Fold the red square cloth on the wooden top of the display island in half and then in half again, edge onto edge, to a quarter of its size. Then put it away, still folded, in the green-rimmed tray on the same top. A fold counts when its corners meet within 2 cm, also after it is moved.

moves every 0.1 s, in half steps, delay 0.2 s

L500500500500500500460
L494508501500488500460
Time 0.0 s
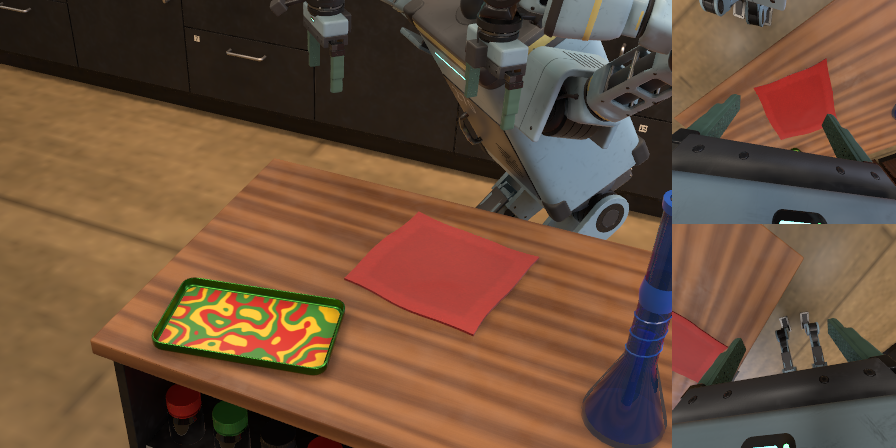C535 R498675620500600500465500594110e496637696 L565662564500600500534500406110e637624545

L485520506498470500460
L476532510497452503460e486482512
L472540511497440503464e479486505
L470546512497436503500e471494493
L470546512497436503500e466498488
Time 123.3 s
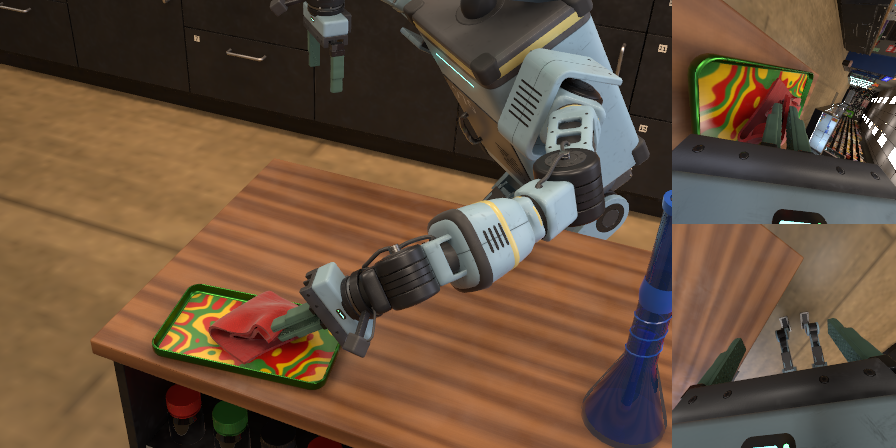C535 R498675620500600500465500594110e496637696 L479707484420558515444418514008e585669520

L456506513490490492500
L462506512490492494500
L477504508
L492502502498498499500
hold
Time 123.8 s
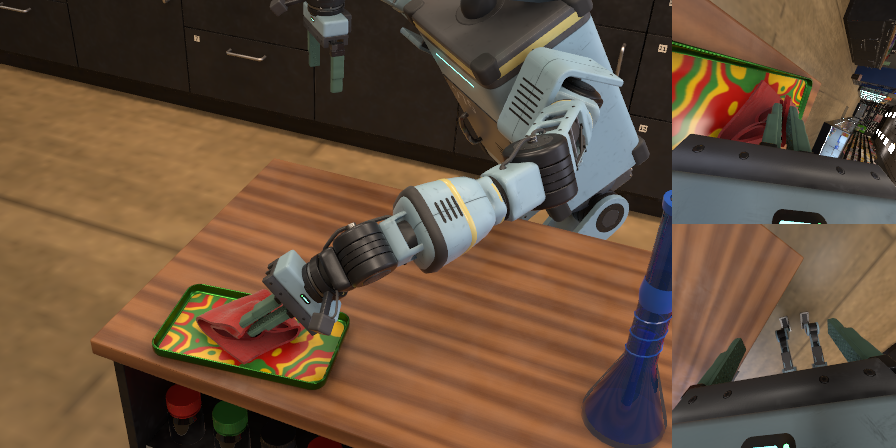C535 R498675620500600500465500594110e496637696 L469709487424564505437424516008e577665523

hold
L500500500500500500505
hold
hold
hold
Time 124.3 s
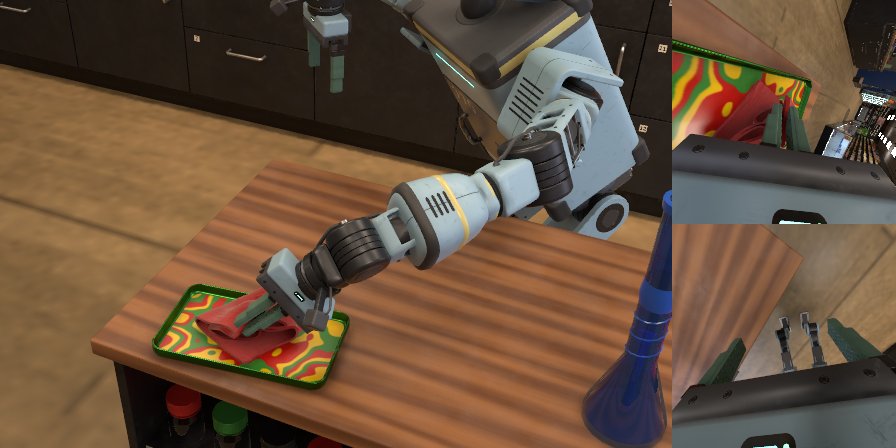C535 R498675620500600500465500594110e496637696 L468709487424565503436425516013e576665524

hold
hold
L500500500500500500493
L500500500500500500493
hold
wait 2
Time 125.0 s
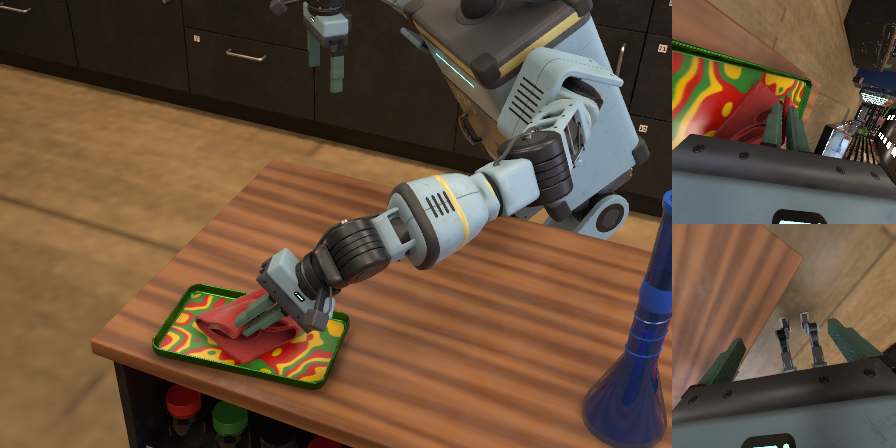C535 R498675620500600500465500594110e496637696 L468709487424565503436425516008e576665524

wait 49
L495474512500500492500
L488448526498500484500e478462520
L476430543495500481500e465450532
L470434551495498479500e453452541
L459442556495498481500
L456456553496500485500
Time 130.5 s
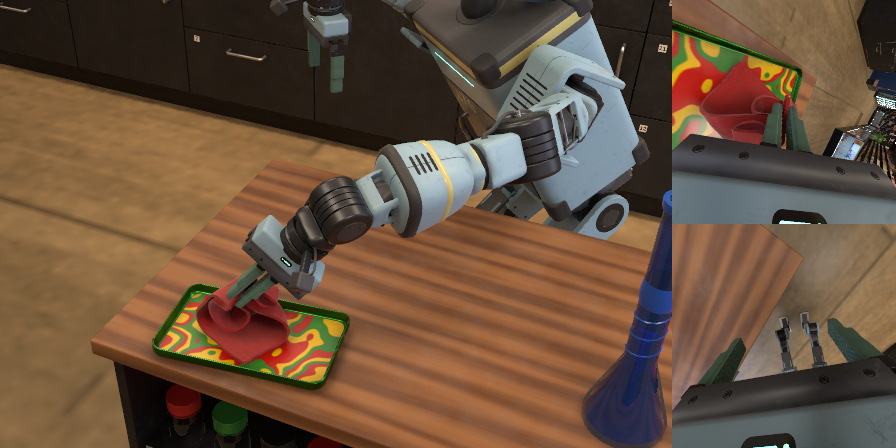C535 R498675620500600500465500594110e496637696 L464697495433575501427434518008e569656530

L470476535498500490500
L489492513499500496500
hold
L501502498
hold
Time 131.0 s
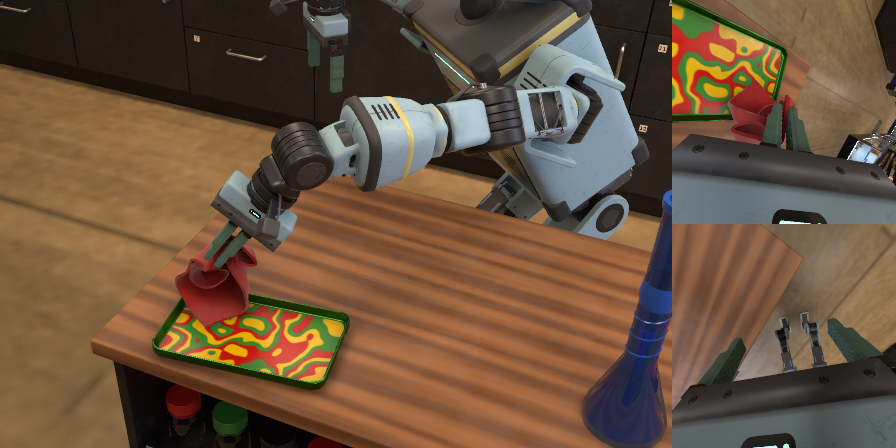C535 R498675620500600500465500594110e496637696 L458690502439579500422440519008e560652537

L500500500
hold
hold
hold
hold
hold
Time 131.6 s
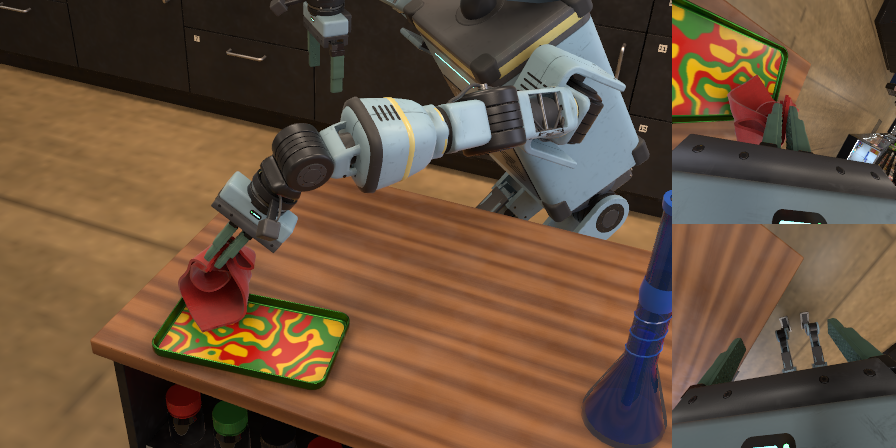C535 R498675620500600500465500594110e496637696 L458691502439579500422440519008e560652537

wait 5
L521502486501500504500
L544504472502500510500
L564508459505502513500
L571514455507504513500
L571518453510504514500
L565518455510506514500
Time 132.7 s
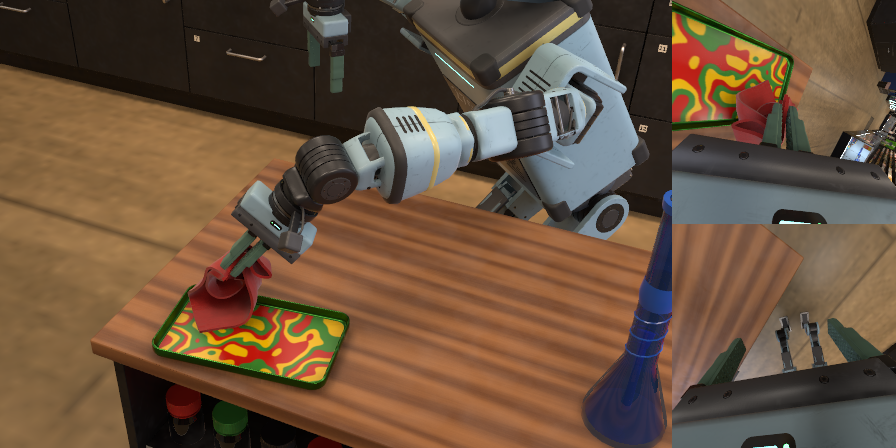C535 R498675620500600500465500594110e496637696 L466692497435576501426436518008e571652530

L554518461507506513500
L540516471506504509500
L521510484505502505500
L507504496
L500500500500500500500
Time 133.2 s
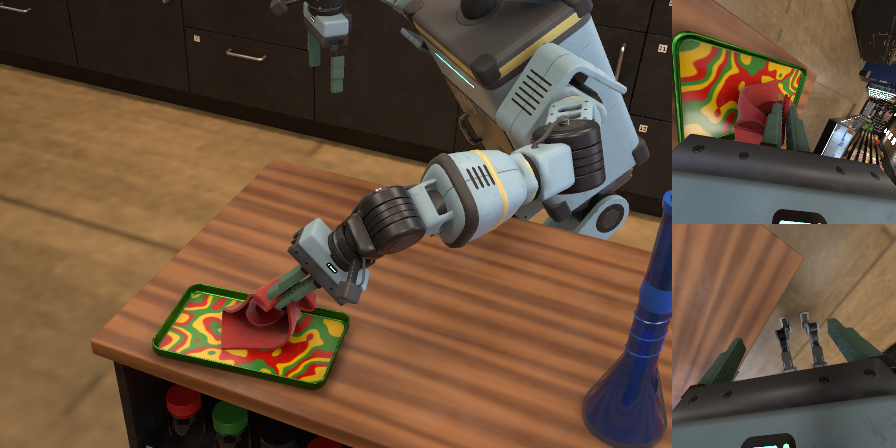C535 R498675620500600500465500594110e496637696 L482697486426567510435426516008e588659521

hold
L500500500
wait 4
L493484506500486500500
L485470512499470502500
L480462518499464502500
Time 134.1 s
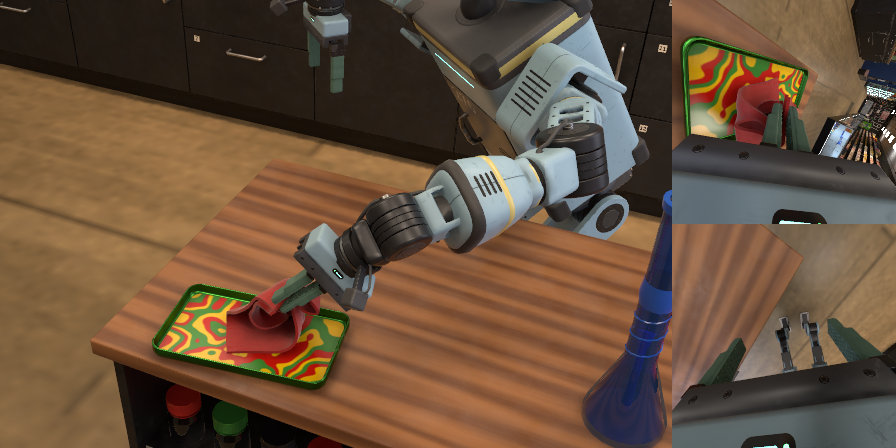C535 R498675620500600500465500594110e496637696 L482697486426567510435426516008e588659521

L482468519500464502500e500450516
L480474518500464502500e492444525
L480482518500462500500e475438533
L482486519502462500500e468434543
L484492519502462501500e461436549
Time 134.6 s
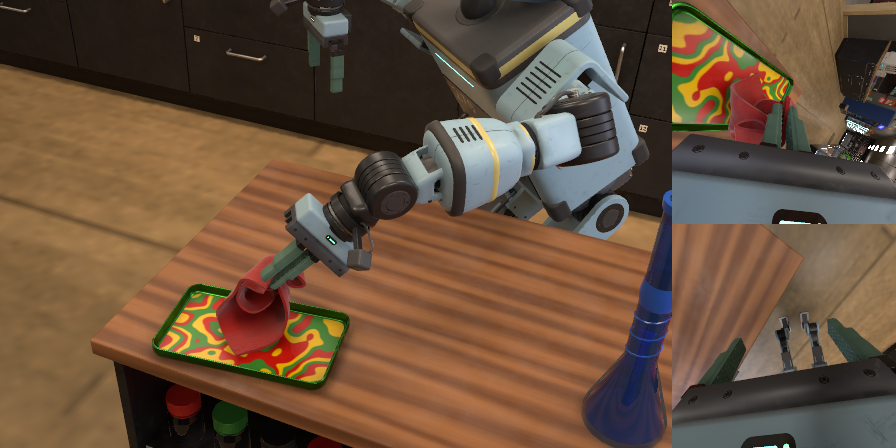C535 R498675620500600500465500594110e496637696 L477689490427566484434425494008e588643527

L485500514502462501500e455446551
L485506512502464500500e451458550
L488514509502464500500e453476541
L491518506502466500500e464496522
L494522501500470500500e474512505
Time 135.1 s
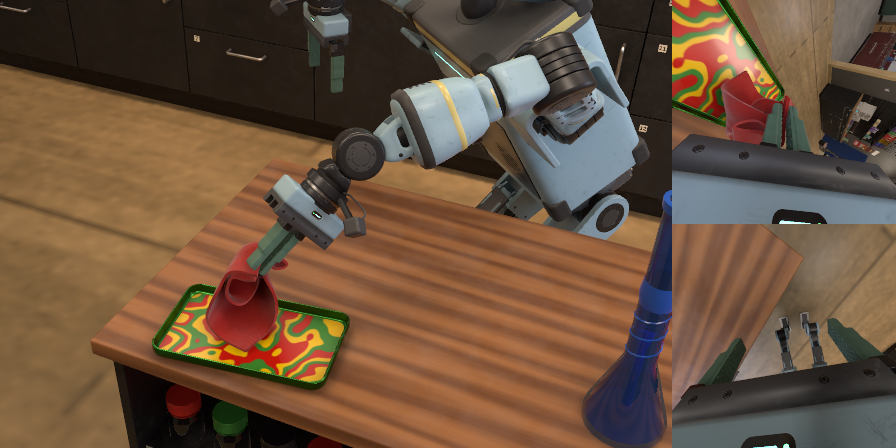C535 R498675620500600500465500594110e496637696 L473688494437566460440425472008e577631539

L497522497500476502500e481516499
L499516496500486502500e489512499
hold
hold
hold
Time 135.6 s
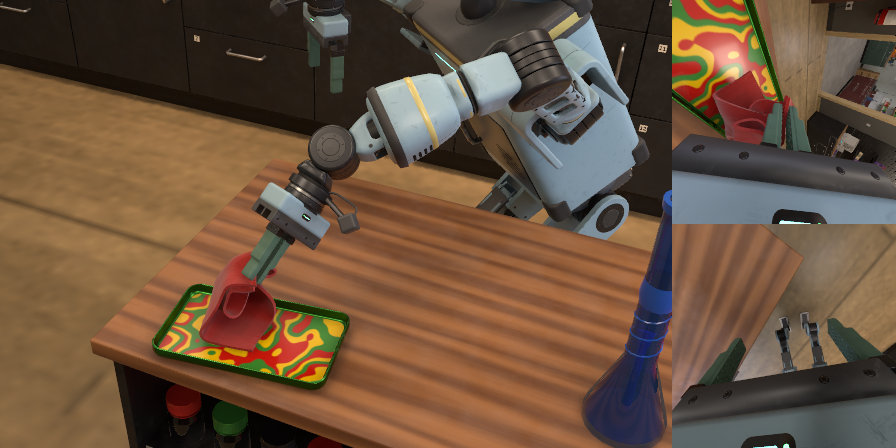C535 R498675620500600500465500594110e496637696 L472693493446566448447425460008e572633540

hold
L500502500
hold
hold
hold
hold
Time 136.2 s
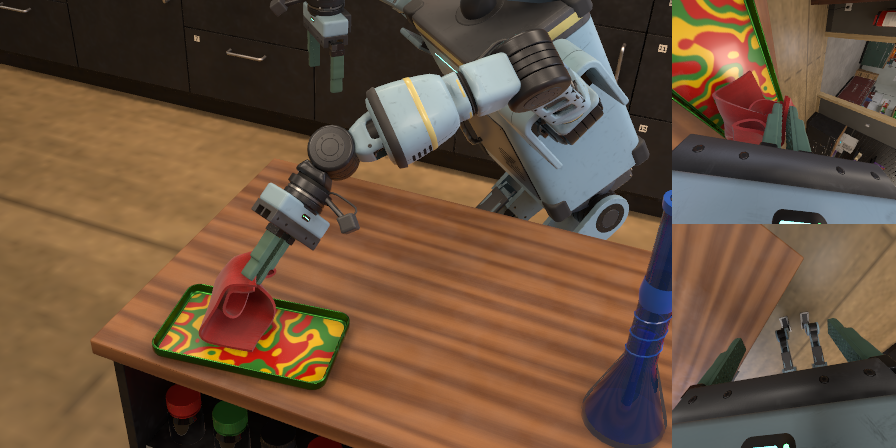C535 R498675620500600500465500594110e496637696 L472693493446566448447425460008e573633540

L492514494502504500500e498518486
L484528487502508500500e497540472
L480538480502512500500e499554465
L479538481500516500500e498556468
L479536481500518500500e498558469
L481532484500518502500e497552474
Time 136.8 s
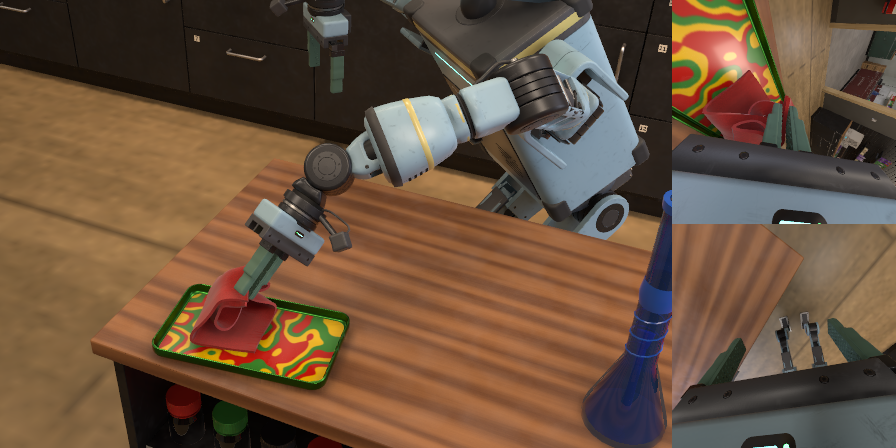C535 R498675620500600500465500594110e496637696 L469699490443567453444426463008e572640535

L491520488500512502500e502532483
L497508495
hold
hold
hold
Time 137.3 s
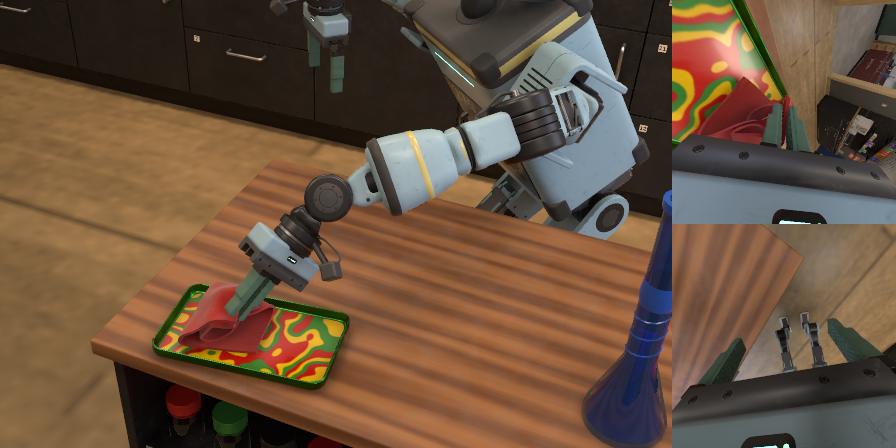C535 R498675620500600500465500594110e496637696 L465705487438567459441426469008e572651530

L501486506498502500500
L501474510498506499500
L499470513
L499476511500504500500
L498488509500504500500
L500496502
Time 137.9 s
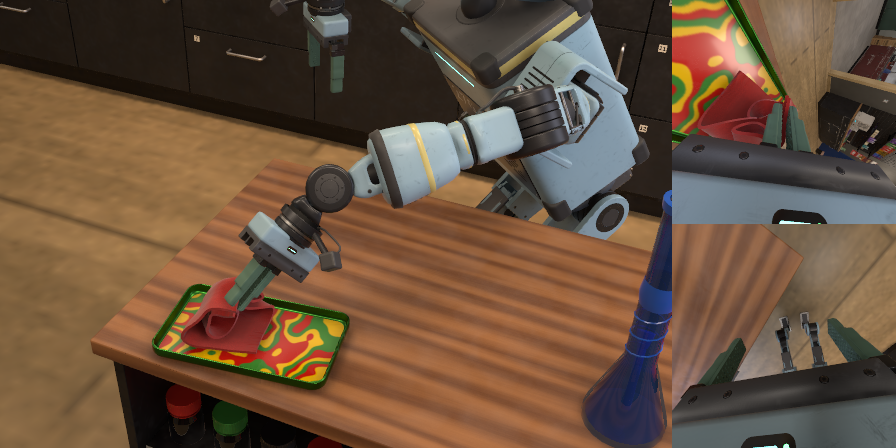C535 R498675620500600500465500594110e496637696 L465700489437567460440426471008e573649530

hold
hold
L510514491500514502500
L519528485499526502500
L526538479499532504500
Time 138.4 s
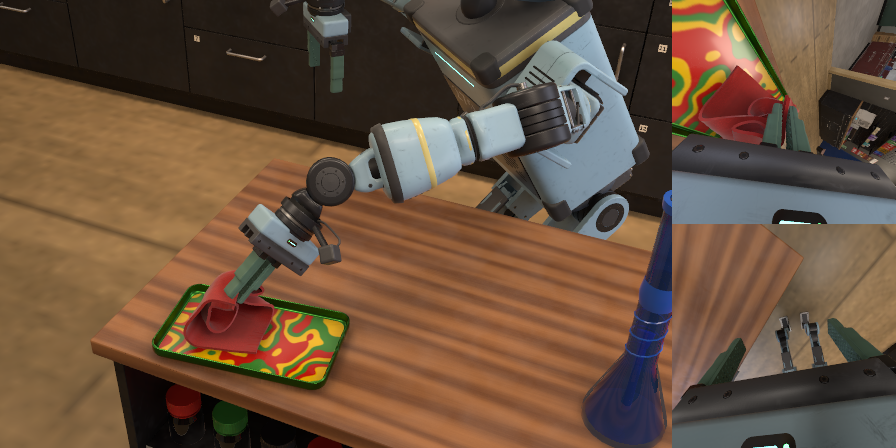C535 R498675620500600500465500594110e496637696 L466700490435566464439425474008e575649529

L523536484498532507500
L521536484498530507500
L518532489498530507500
L514528490500524506500
L511522493500516506500
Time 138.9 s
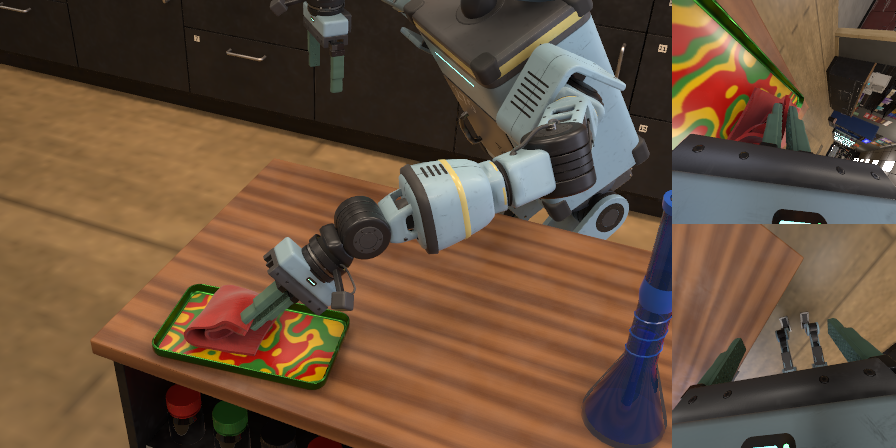C535 R498675620500600500465500594110e496637696 L472709486424562483438422493008e585663521

L505512497
hold
L500498500498502500500
hold
L500500500
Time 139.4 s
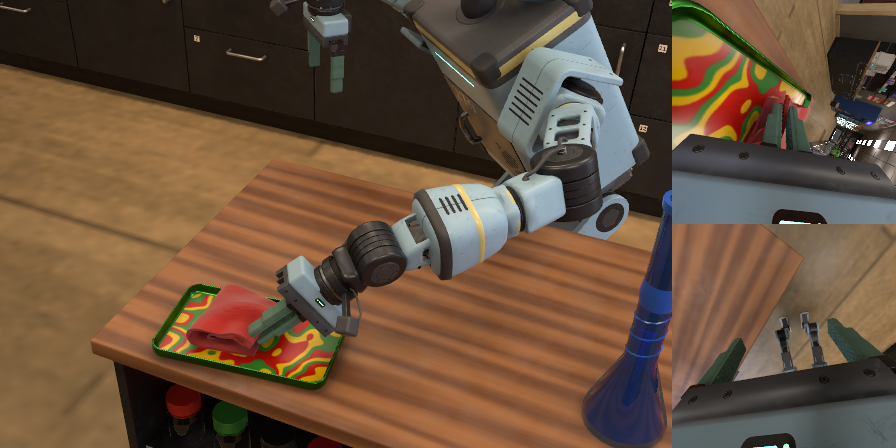C535 R498675620500600500465500594110e496637696 L473712485421560489440420498008e587668519

hold
L498500500500500500512
L498498500502498500500
L496496501
L496494501500500498497
L496492499
